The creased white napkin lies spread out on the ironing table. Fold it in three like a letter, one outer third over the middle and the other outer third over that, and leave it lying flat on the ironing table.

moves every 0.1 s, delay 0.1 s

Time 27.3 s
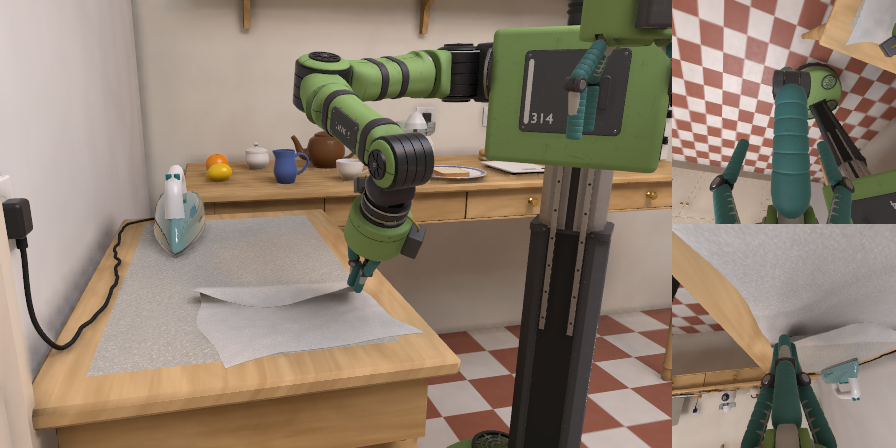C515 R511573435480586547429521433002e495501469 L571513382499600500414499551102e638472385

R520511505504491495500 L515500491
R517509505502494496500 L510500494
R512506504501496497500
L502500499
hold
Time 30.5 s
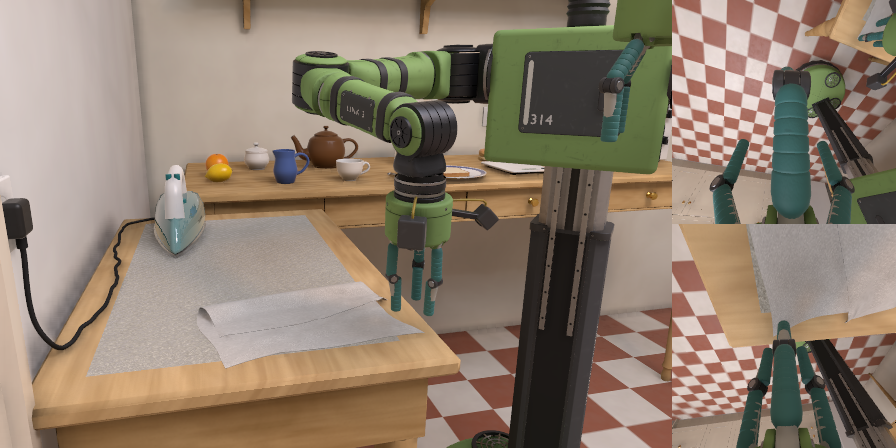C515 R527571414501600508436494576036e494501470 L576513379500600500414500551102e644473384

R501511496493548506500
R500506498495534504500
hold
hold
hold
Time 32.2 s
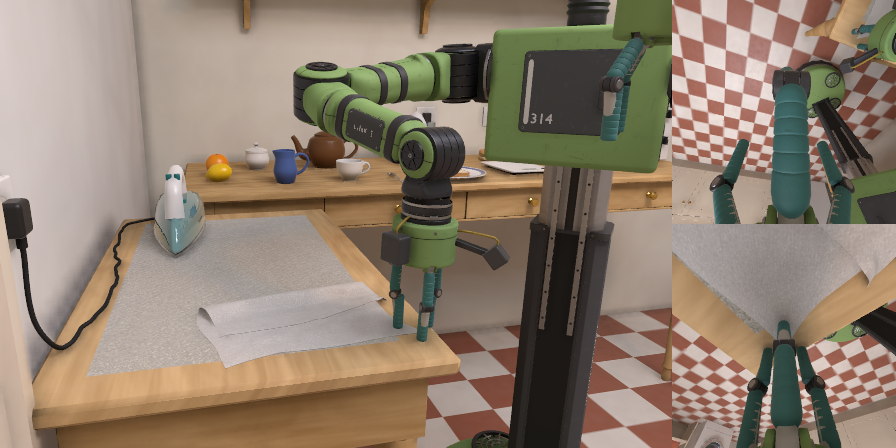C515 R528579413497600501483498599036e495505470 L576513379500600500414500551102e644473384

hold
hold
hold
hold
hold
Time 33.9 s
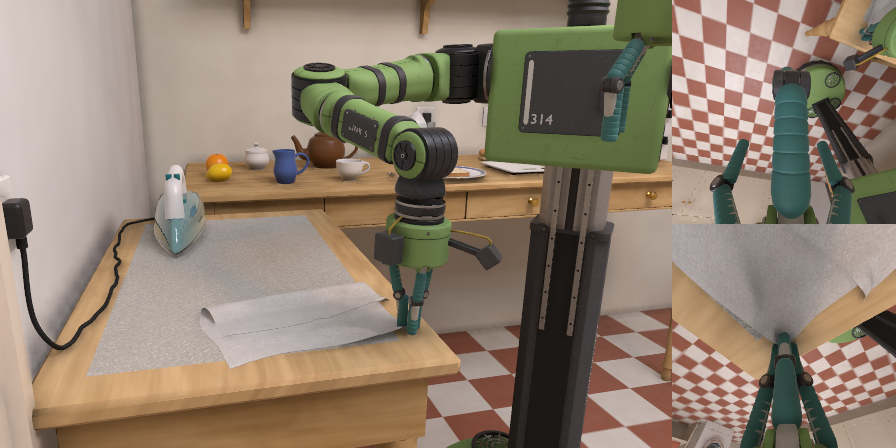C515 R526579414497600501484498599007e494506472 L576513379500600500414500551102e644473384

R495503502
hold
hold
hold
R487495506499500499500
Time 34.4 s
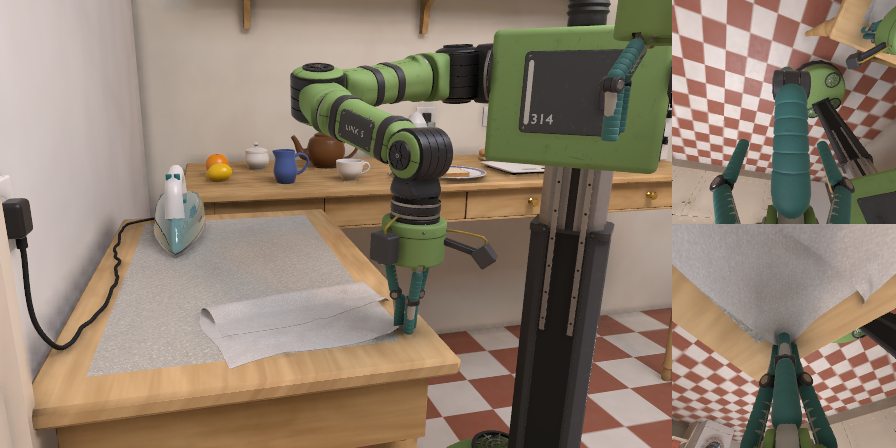C515 R525579414497600501483499599007e493506472 L577513379500600500414500551102e644473384

R477487512498500497500
R474478516494501495495
R479473517490501494500
R484473519486502493500
R486476522485503493500
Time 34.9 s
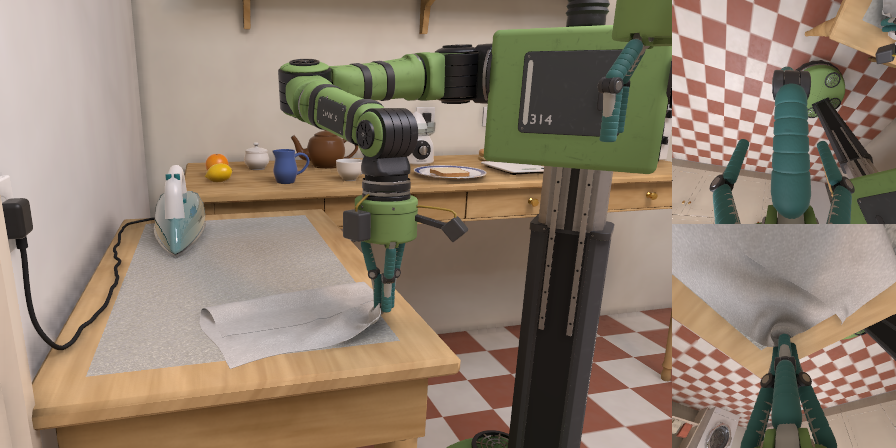C515 R517572419502600493484507599003e488503483 L576513379500600500414500551102e644473384

R485482526485503493500
R484488528486503493500
R484493530485503493500
R485498532485503492500
R487506538484502492500
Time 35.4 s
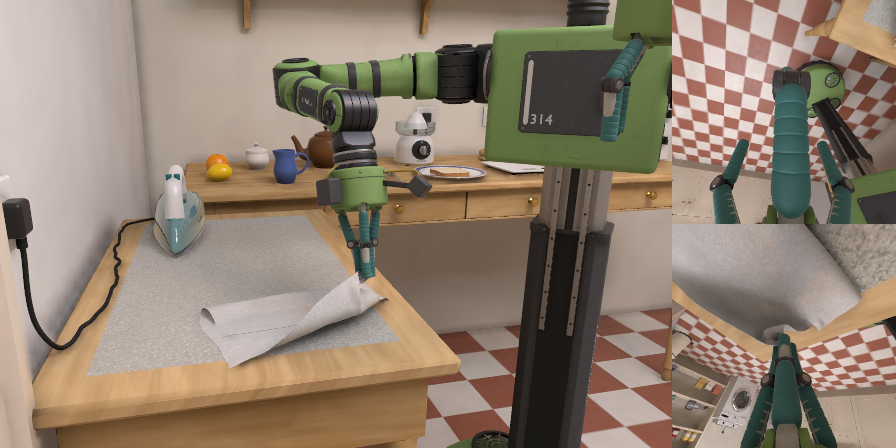C515 R511566430511595471490530595003e482502509 L576513379500600500414500551102e644473384

R489513542484502492500
R491518537486502493500
R493520527489501495500
R496520514
R498518505
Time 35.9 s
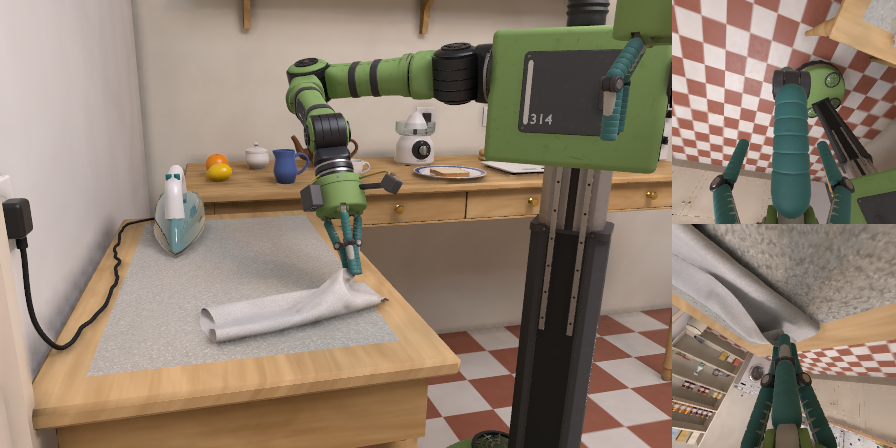C515 R507571445519586453496549587003e487501536 L576513379500600500414500551102e644473384

R500512501
R500507500
hold
hold
hold
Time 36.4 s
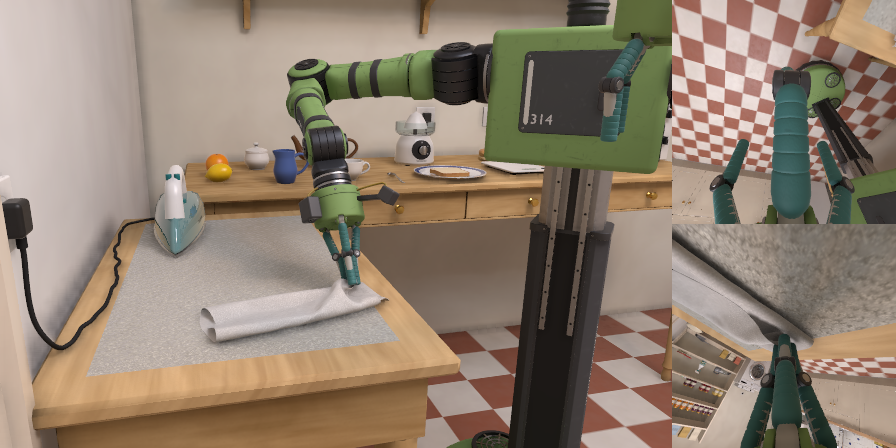C515 R507576445519585452497550587003e487502538 L576513379500600500414500551102e644473384

hold
hold
hold
hold
hold
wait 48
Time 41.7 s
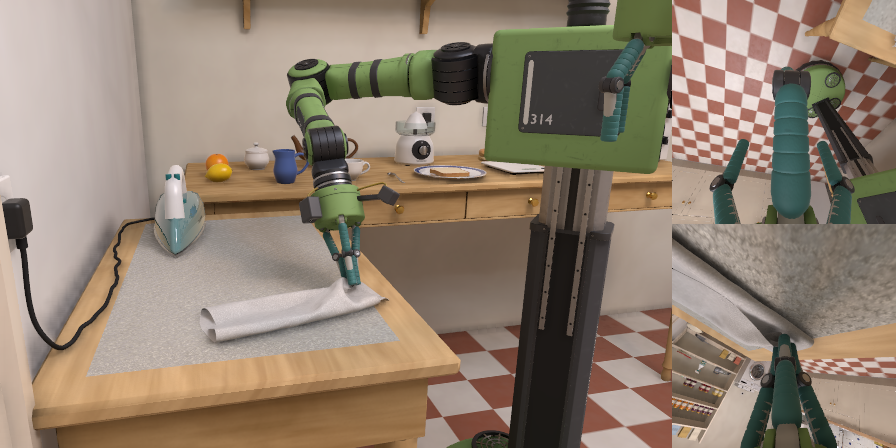C515 R507576445519586452497550587003e487502537 L576513379500600500414500551102e644473384

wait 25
R503498500499500499500
R505497500
R506498500
R506499501499501499500
hold
hold
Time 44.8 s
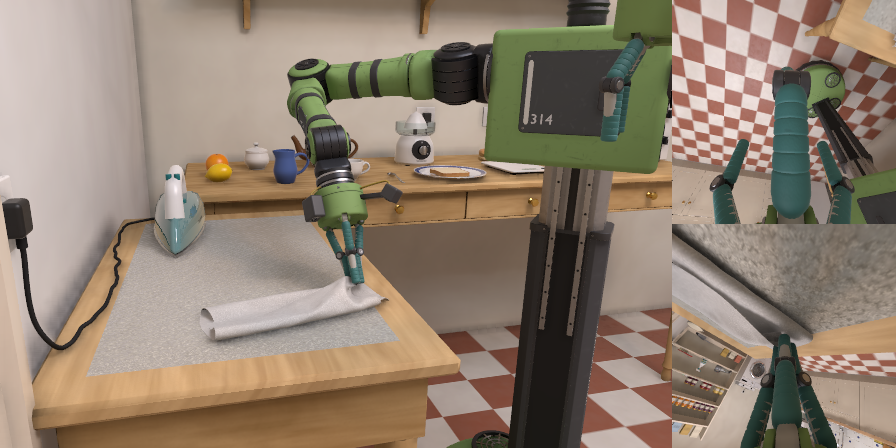C515 R509575445520585451497551586003e487502538 L576513379500600500414500551102e644473384

hold
hold
hold
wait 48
R502500501500499501500
R503501502
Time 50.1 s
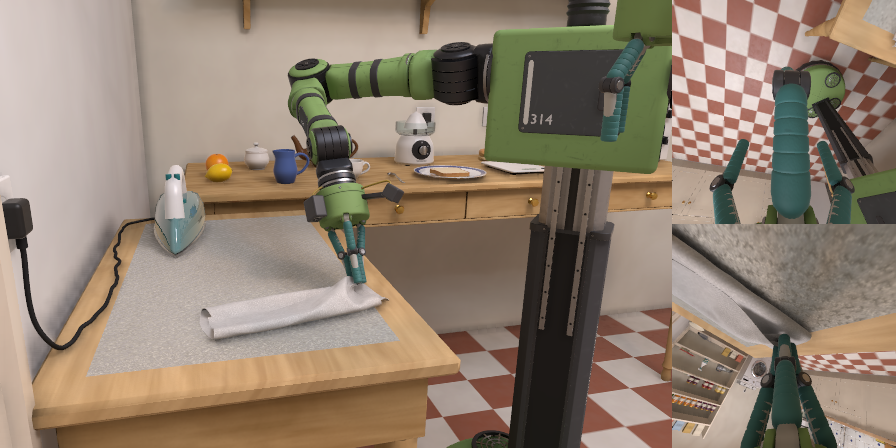C515 R509575445520584450498551586003e487502538 L576513379500600500414500551102e644473384

R503501502501499501500
R502500501501500500516
R501499500502500501500
R500498500504500502500
R499498503508500503500
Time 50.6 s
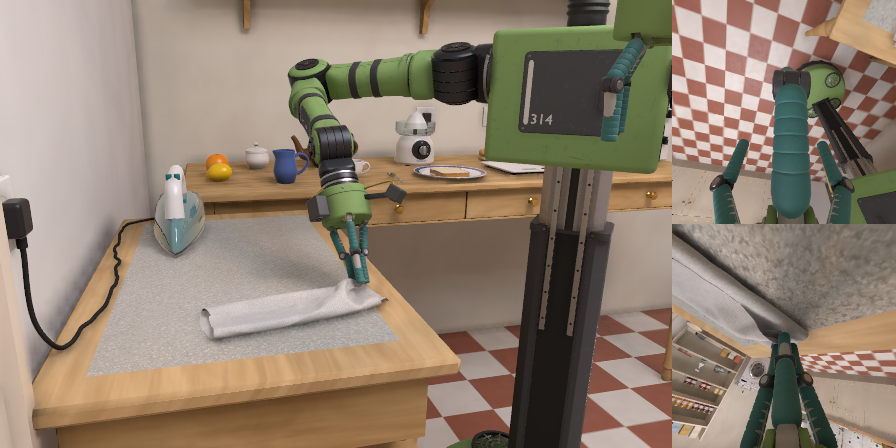C515 R510575446520585451497550587014e487502538 L576513379500600500414500551102e644473384

R497498506513500505500
R495498511516500506500
R494497514518500508500
R495492511518500508500
R497486505518500508503e492497471
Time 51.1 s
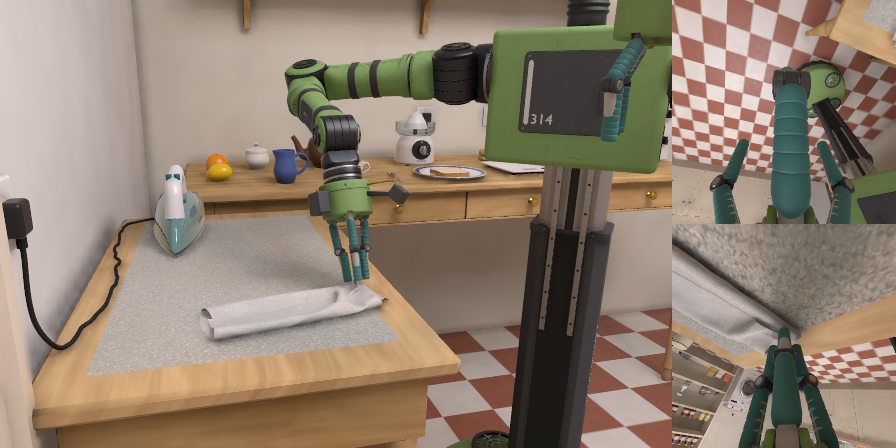C515 R509574449514593467494534594019e486502533 L576513379500600500414500551102e644473384

R500482496517500507500e491495462
R502481490516500507500
R504485487516500507500
R504489487515500506500
R503494490511500504500
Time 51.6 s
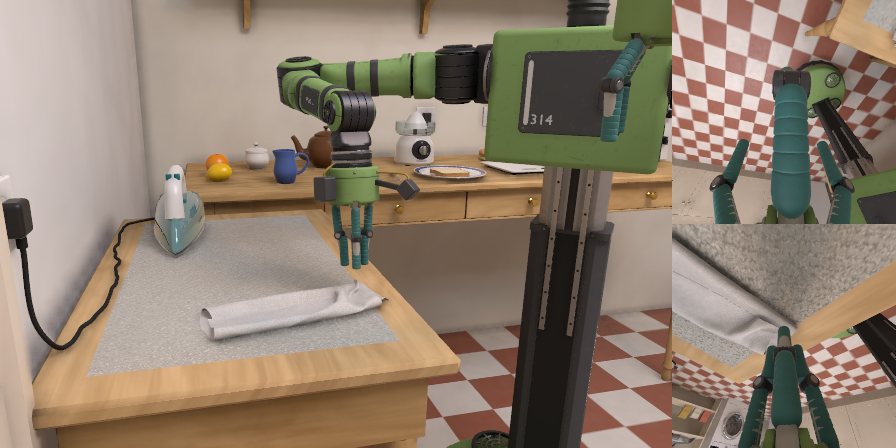C515 R509568448504599490491510599022e483501518 L576513379500600500414500551102e644473384

hold
R501500499502500501500
hold
hold
R500500500
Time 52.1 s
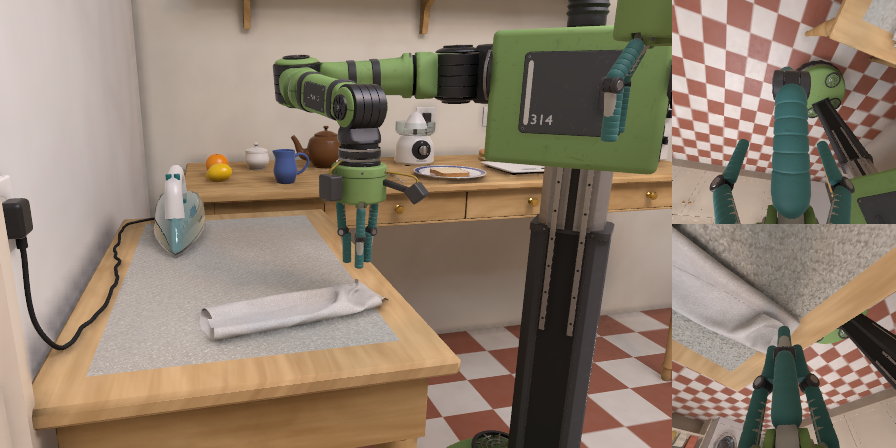C515 R509566446500600500491500600022e482500509 L576513379500600500414500551102e644473384

R496505498
R490513495
R487521495
R490525496
R495524498
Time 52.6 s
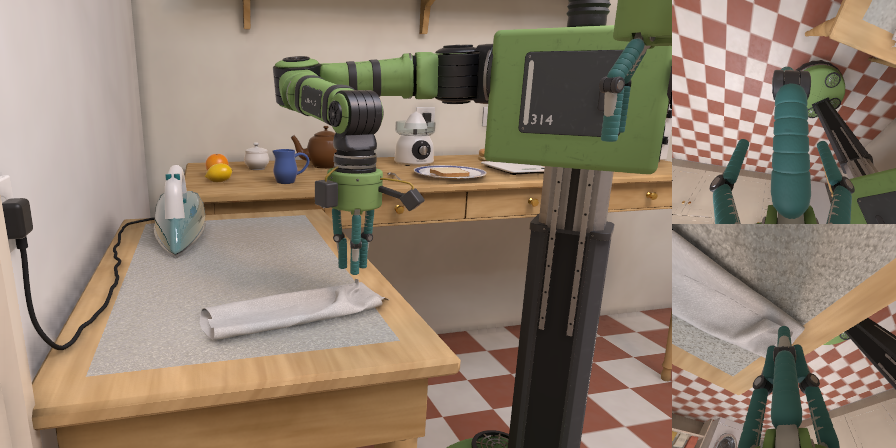C515 R507569445500600500492500600022e482502509 L576513379500600500414500551102e644473384

R499521499
R500515500
hold
R500497500
R500485501
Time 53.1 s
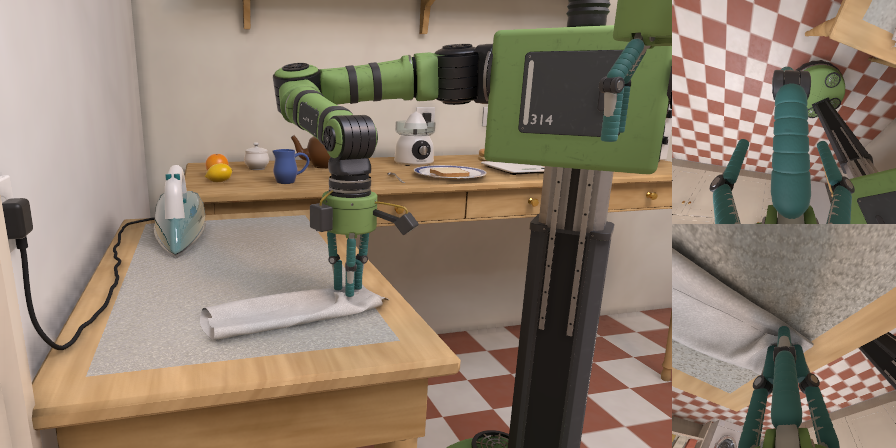C515 R506577444500600500491500600022e482505508 L576513379500600500414500551102e644473384

R495474496500498500540
R488471489499495500540
R478475479498492499540
R469482470497491499532
R462490465497490499500e501494482
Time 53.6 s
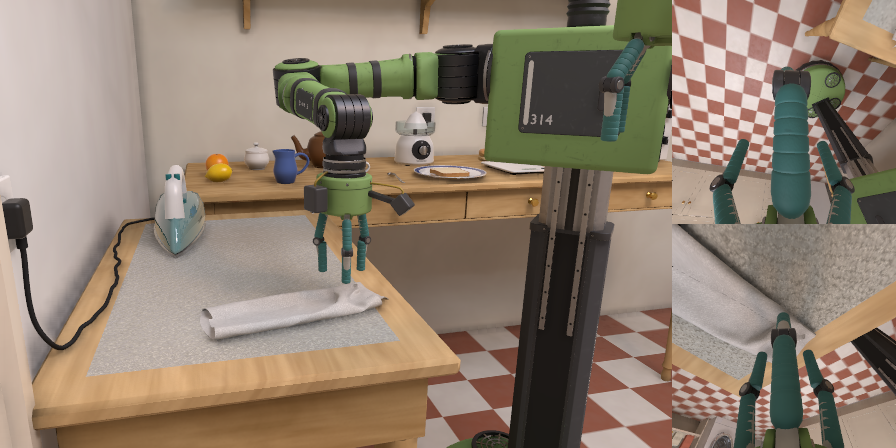C515 R503569441500600499487501599065e482502508 L576513379500600500414500551102e644473384

R459495462497490500500
R458500462497489500500
R459504462497489500500
R459510463497489500500
R461516464497490500500
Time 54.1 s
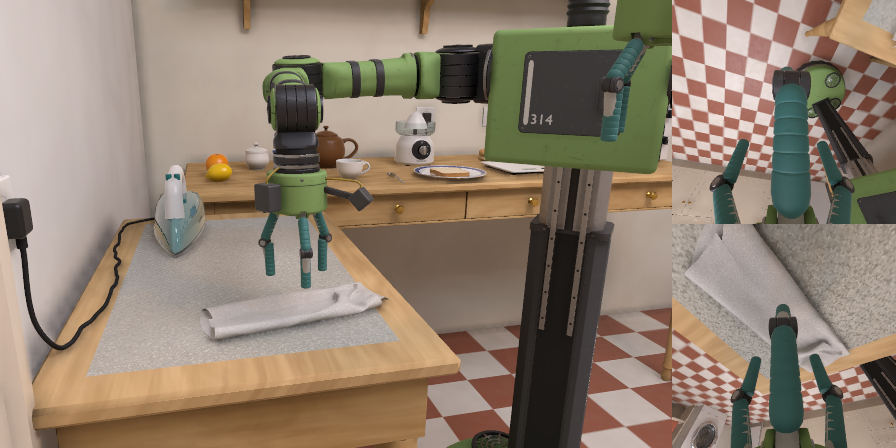C515 R486567426502600495472505596075e483501498 L576513379500600500414500551102e644473384

R467521470497492500500
R477524479
R487520489
R495513495
hold
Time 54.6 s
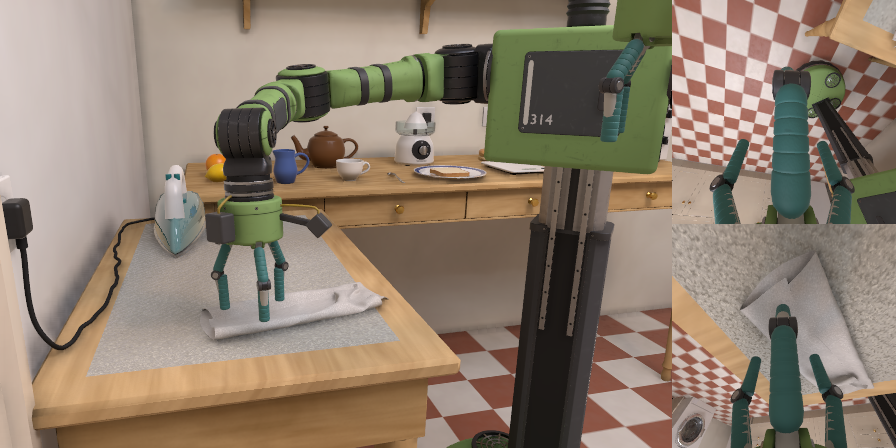C515 R474574415504600493463508592075e486506487 L576513379500600500414500551102e644473384

hold
R500500500
hold
hold
R500502500
R500505500
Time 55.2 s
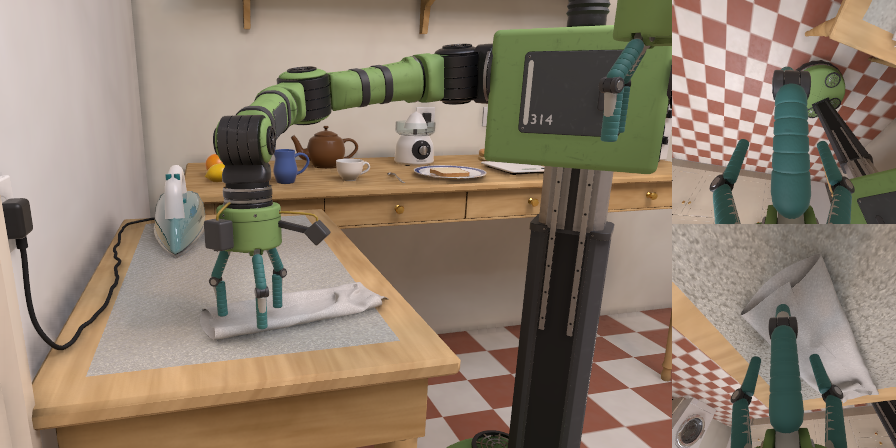C515 R473576415503600492463508592076e487506486 L576513379500600500414500551102e644473384

R500507500
R500508500
R500508500
R500508500
R500508500
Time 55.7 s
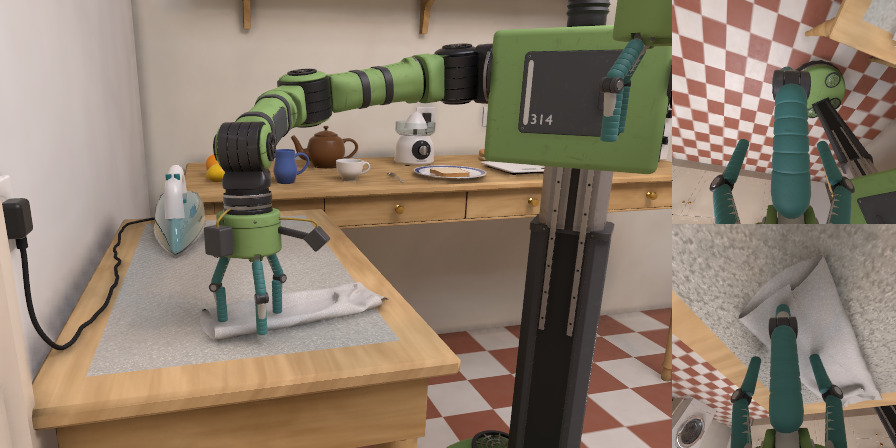C515 R473578415503600492463508592075e487507486 L576513379500600500414500551102e644473384

R500507500
R500500500
hold
hold
hold
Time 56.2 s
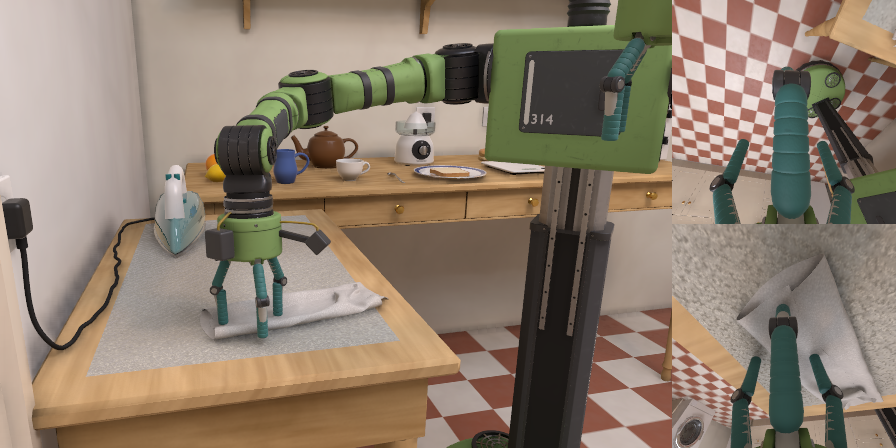C515 R473579415503600492463508592076e487508486 L576513379500600500414500551102e644473384

hold
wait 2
R500501500
R499501502
R499501504
R497502506
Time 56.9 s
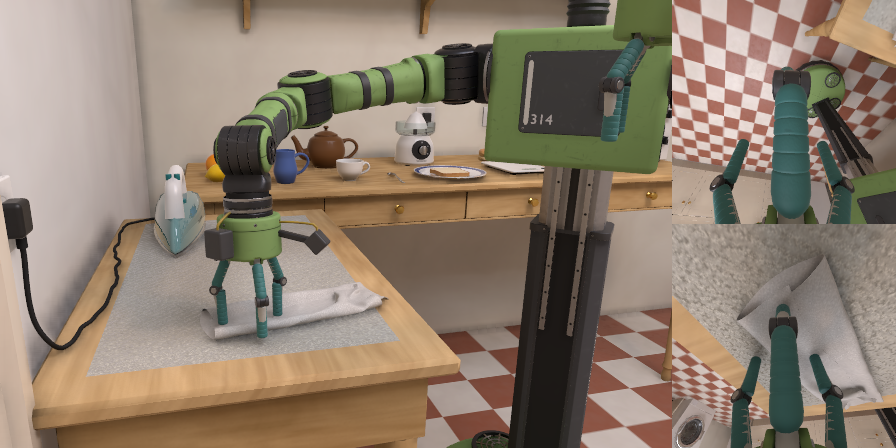C515 R473579415503600492463508592076e487508486 L576513379500600500414500551102e644473384

R497502507
R496502508
R496502508
R496502507
R498502505
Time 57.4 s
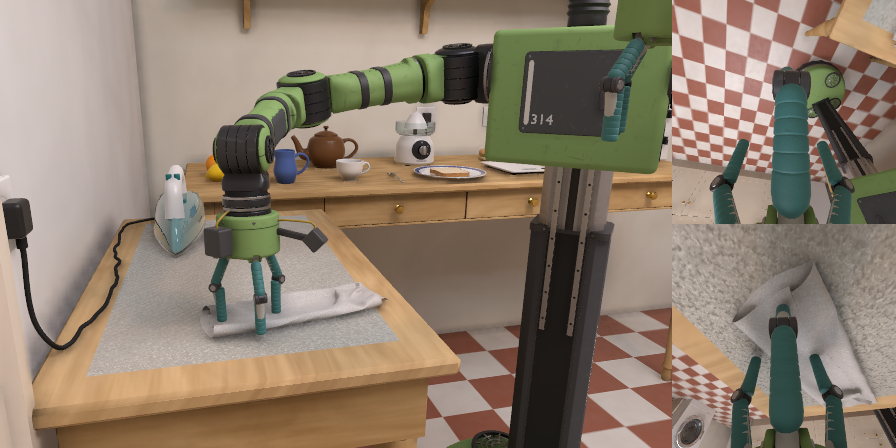C515 R472579417503600492463508592076e486508489 L576513379500600500414500551102e644473384

hold
R499502502
hold
hold
R499494500
R499486501
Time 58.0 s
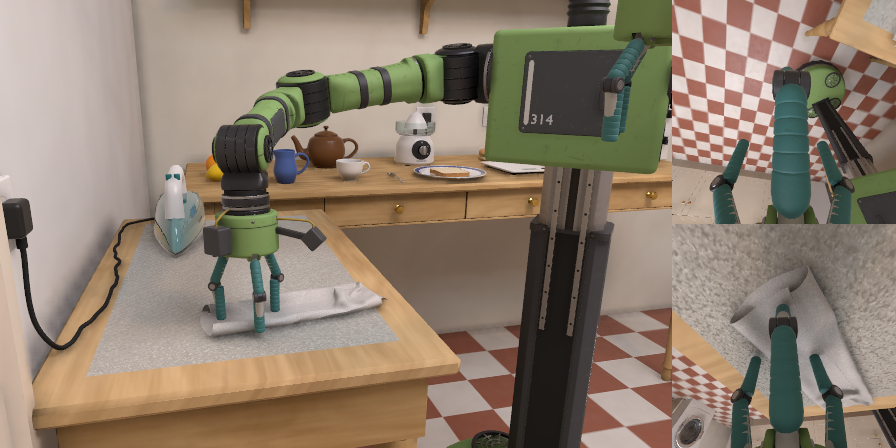C515 R472579419503600492463508592076e486508490 L576513379500600500414500551102e644473384

R499473500
R500466501
R500472500
R500484500
R500495500
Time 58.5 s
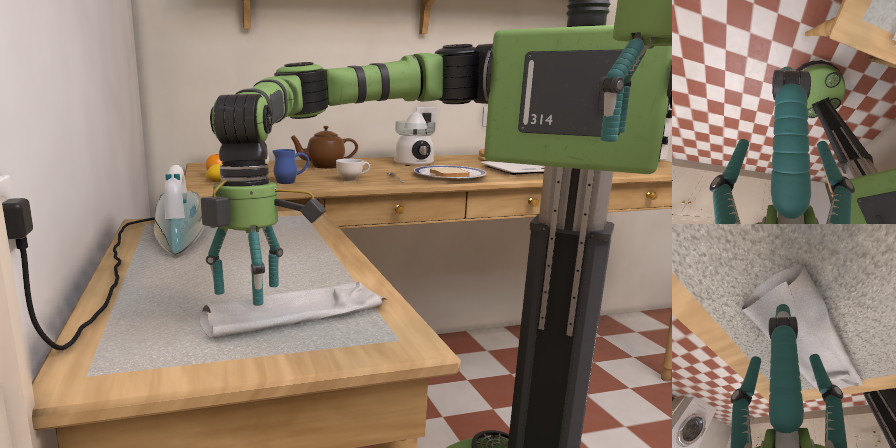C515 R472569419503600492463508592075e485504491 L576513379500600500414500551102e644473384

hold
hold
hold
R500488501501499500460
R501476503503500501526
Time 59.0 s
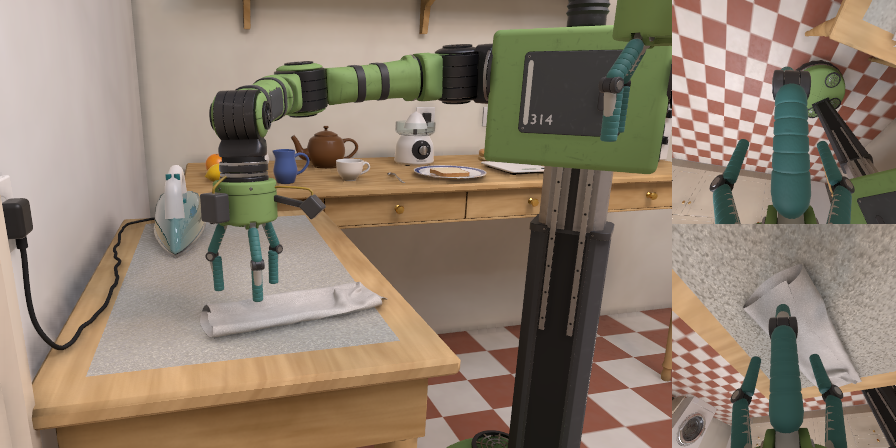C515 R472568419503600492463508592075e485504491 L576513379500600500414500551102e644473384

R502460508504500501500
R505453515505500502500
R508449523505500502500e495476517 Le500500500
R512453530504500502500
R512462532503500501500
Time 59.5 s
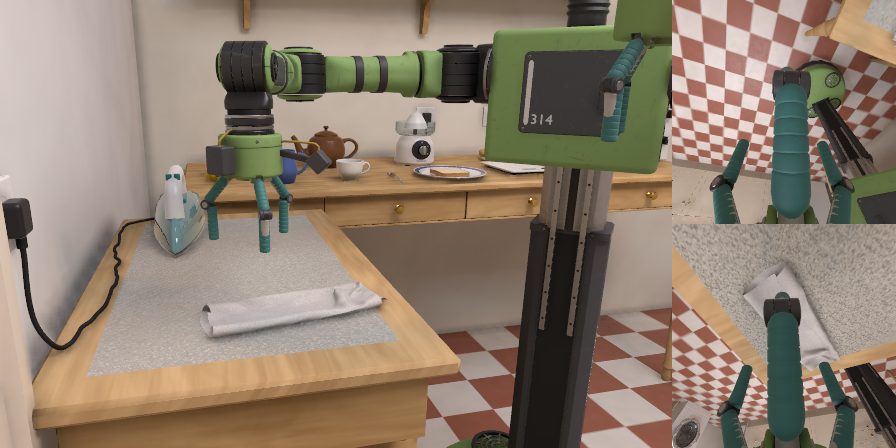C515 R474551424501600498462502593101e484497493 L576513379500600500414500551102e644473384

R512472530
R508484520
hold
hold
R500500500
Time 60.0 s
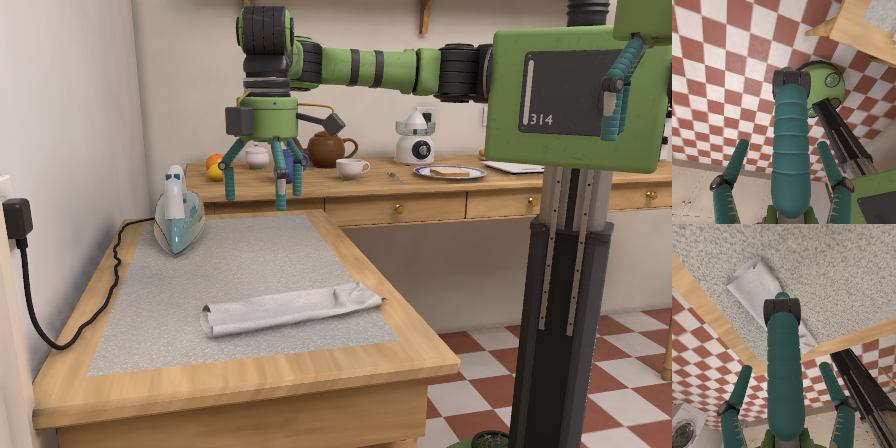C515 R477542433500600499462501593101e483493503 L576513379500600500414500551102e644473384

hold
hold
hold
hold
hold
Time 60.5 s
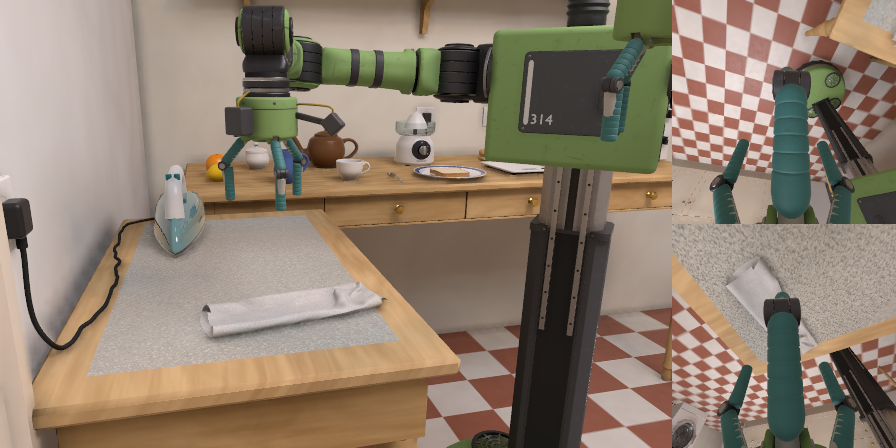C515 R477542433500600500462501593102e483493503 L576513379500600500414500551102e644473384

hold
hold
hold
hold
hold
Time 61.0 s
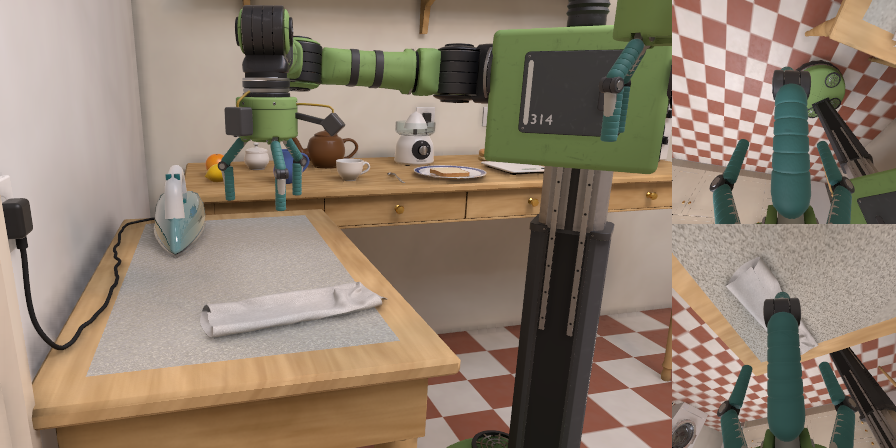C515 R477542433500600500462500593102e483493503 L576513379500600500414500551102e644473384

done
